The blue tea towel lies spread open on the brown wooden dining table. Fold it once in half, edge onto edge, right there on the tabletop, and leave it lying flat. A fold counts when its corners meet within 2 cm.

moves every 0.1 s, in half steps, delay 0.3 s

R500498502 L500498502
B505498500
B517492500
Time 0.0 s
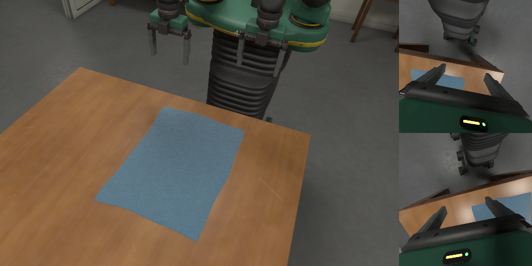C546 R482648476500600500592500460110e505528530 L553642457500600500592500460110e593525504

B530485500
L491500495 B537482500
B535483500
B526487500
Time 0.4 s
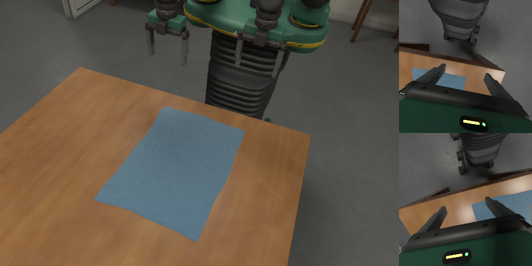C546 R475647469499600500592501461110e499528525 L546642450499600500592501460110e586525498

B512495500
hold
hold
R510494499
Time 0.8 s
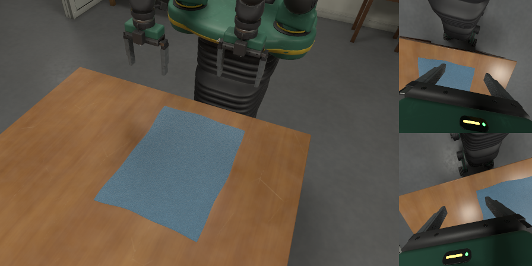C546 R465649462501600500592499460110e489528517 L536642443501600500592499460110e577525490

hold
hold
hold
hold
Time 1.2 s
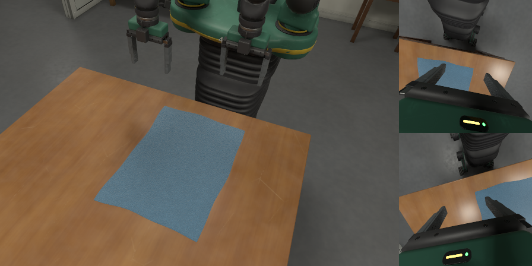C546 R467648462500600500592500461110e490528517 L538642443500600500592500460110e578525490

hold
hold
hold
R511510495500514500492 L505512491500484500492
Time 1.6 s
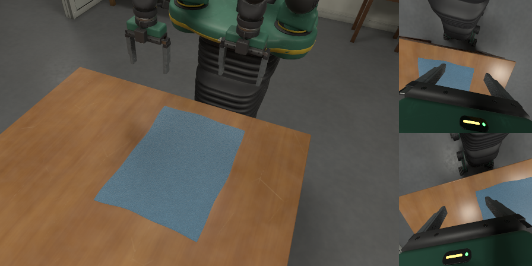C546 R466648463500600500592500460110e489528517 L538642444500600500592500460110e577525490

R521520489500530500484 L508526481500468500484
R524528485500536500500 L509534475500462502500
R524530483498536500491 L509536473500462502491
R524532485498534500500 L509538475498462502500
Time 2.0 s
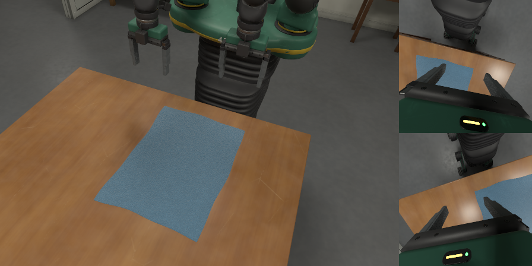C546 R469650461500600500587500451094e490529515 L538645442500600500596500471095e576526488

R525536487498534498492 L509544477498462500492
R524542485498536498500 L509552479498462500500
R522548485498536500492 L507558477498462502492
R522556485498534500500 L507568475498464502500
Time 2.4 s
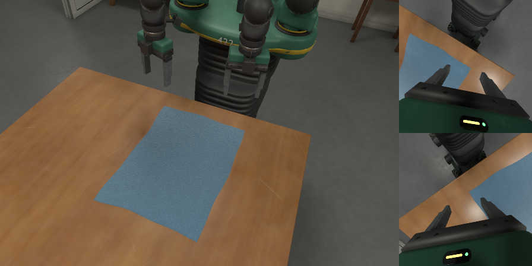C546 R474659457501600500568499427077e491532508 L540656435499600500600501504078e571529480

R522562485498532500495 L509574477500464500494
R521560487498530498500 L507570479498468500500
R517550490498524498500 L506562483498474502500
R510528497498512500500 L503536494498486502500
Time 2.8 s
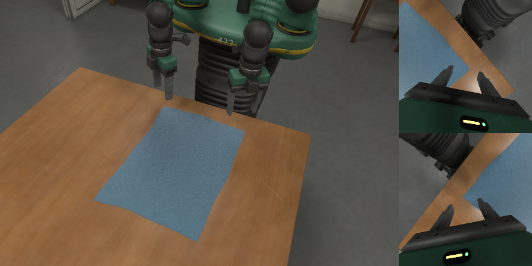C546 R478671454500600499550499413064e493538497 L542670430499600500596501528064e563537469

L502508500
hold
R500496504500500500500
hold
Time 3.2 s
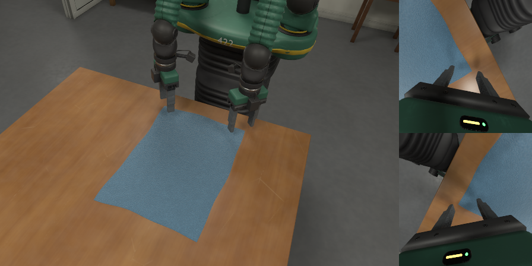C546 R481679452500600498540498408064e494543492 L542679428498600500592502540064e560542463

R500498500
hold
R500496502 L500496504
R500494502 L499494504
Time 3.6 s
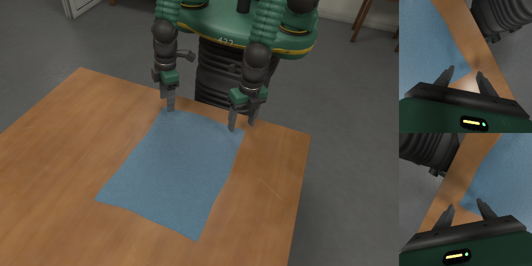C546 R481678452500600499540499408064e494543492 L542678428498600499592502539064e560542463

hold
hold
hold
R498518502 L500518498
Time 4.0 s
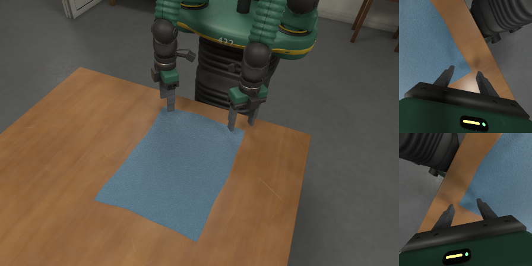C546 R480678453500600499540499408064e494543492 L542678428498600499592502539064e560541463

R496536502498502498500 L500534496
R496534500 L498534498
R498522500500500500500 L498524500
R502512502 L500512502
R502508502500500500489 L502508502500500500490
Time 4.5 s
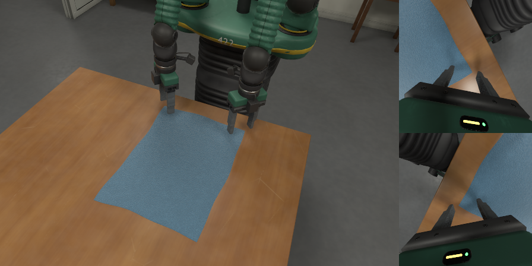C546 R480683453501600498539498408064e491546489 L542683427498600500592502539064e558545459

R504508498 L498508500
R503508494500500500487 L494508497500500500483
R503508492 L496508497
R501508492502502500490 L496508497502498498490
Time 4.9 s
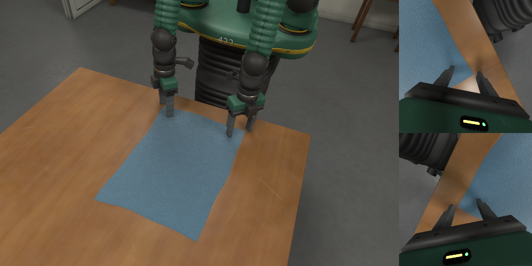C546 R480685453501600498539498408055e491547487 L541685427498600499592502539054e558547458

R503508492502502500490 L493508495502498498490
R501508494502502502490 L496508497500500498490
R501508492500500502490 L496508497500500498490
R500508496502500500490 L498508496502498498490
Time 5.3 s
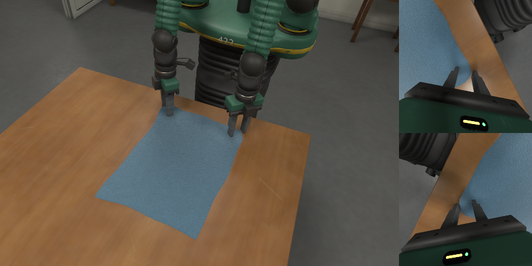C546 R481685450501600498540497408033e492548487 L540685427498600499592503539034e557547458

R499508494502502500490 L496508497502500498490
R500508496502502502492 L498508498501500496492
R499508494502500502493 L496508497500500496492
R500508496 L496508497500498498495
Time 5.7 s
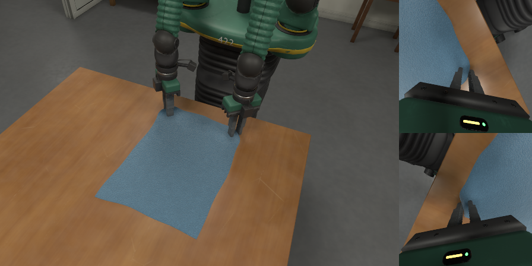C546 R482685448502600497540497408014e492549486 L538685426497600499592503539016e556548458

R498508498502500502495
R498506500502502500500 L502506500
R499494506504504498500 L505494505504496498500
R500480512505508495500 L505480509508492499500
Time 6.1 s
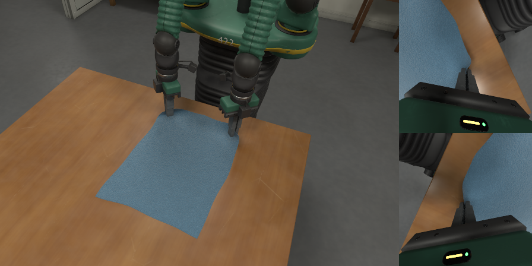C546 R483685447501600498540497408002e493549485 L536685425498600499592502540003e555548458

R502474516505510493500 L508474513510490501500
R504476520505512491500 L510476517510490503500
R504482518505510491500 L510482517508490503500
R501484512503510492500 L507484511508488503500
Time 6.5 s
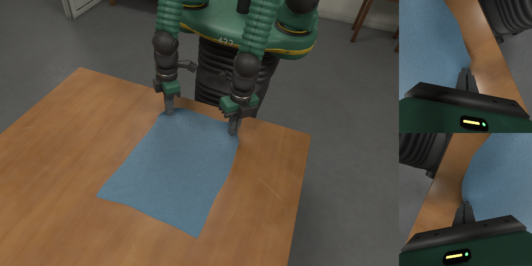C546 R483682448505600500535499406002e492547488 L537682426498600504590500544002e557546459

R494478499504516487500 L501476496513484506500
R488466483506522481500 L496466482515478510500
R485458474505524479500 L495458472518474512500
R484454470503524477500 L490454469520474514500
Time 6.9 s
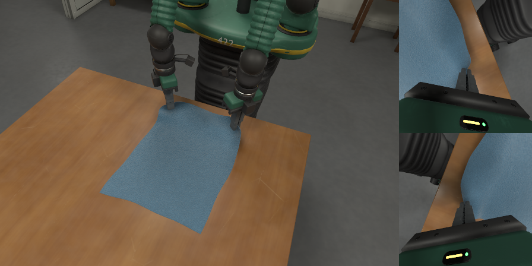C546 R484679451511599502528499404002e489545490 L538679429495599510586500550002e561544458

R482452466503526475500 L488452465518474516500
R479450462501526476500 L487450461518474516500
R477448459499524476500 L485448458516472516500
R477452459499522478500 L485450458514474516500
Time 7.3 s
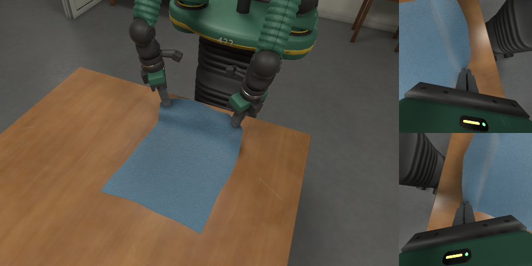C546 R480670444527596502510500401002e481546491 L536670422483596520576500565002e568545455

R487468473500514486500 L491468473509484511500
hold
R500496500
hold
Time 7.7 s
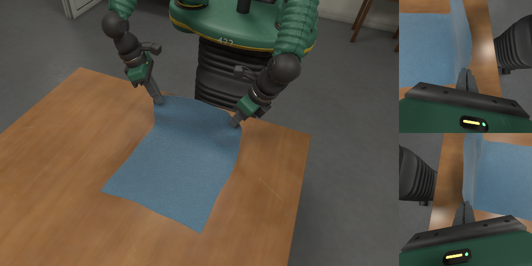C546 R475661436542591497493500400002e475548491 L532660413468591526562500578002e573546451

L500496502
hold
hold
hold
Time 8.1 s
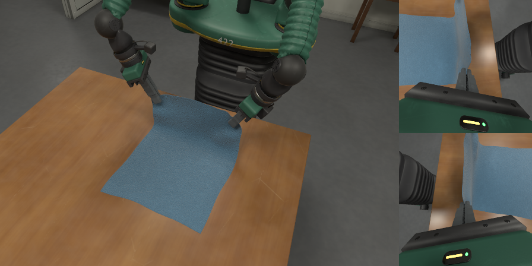C546 R475660435543590497493500400002e475548491 L532660413467590527562499579002e573546451

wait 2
R489478477499512490500 L491478477505490509500
R478458452498522482500 L482458452510478517500
R470454439498526480500 L476454437512472515500
R469460433500530482500 L473460433514470512500
R469468433502534484500 L471468433511468509500
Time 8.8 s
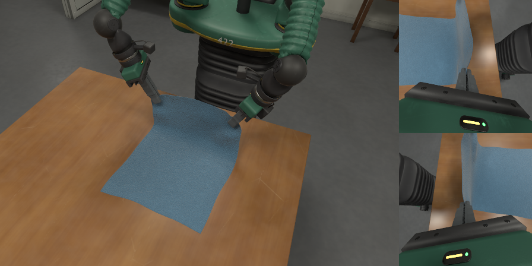C546 R474657432546588494487500401002e472550491 L531657409461588527557500582002e575548449

R470478435504534487500 L474478435511466505500
R472488439505534489500 L474488439510468503500
R475498443507534491500 L477498442510468501500
R477506446507536491500 L477506446510470501500
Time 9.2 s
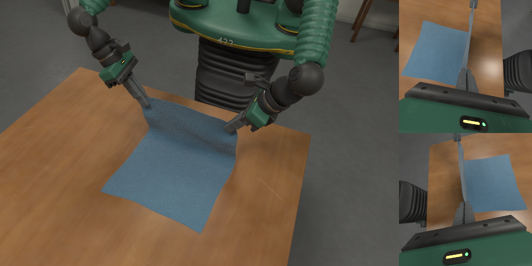C546 R467650417554582484465504406002e466558487 L525650395449583525537495593002e575554444

R478512450505536491500 L480510450510470501500
R478516452503536492500 L480516452510470503500
R478520454503536492500 L480520454508472503500
R478526456501536492500 L480526456506472501500
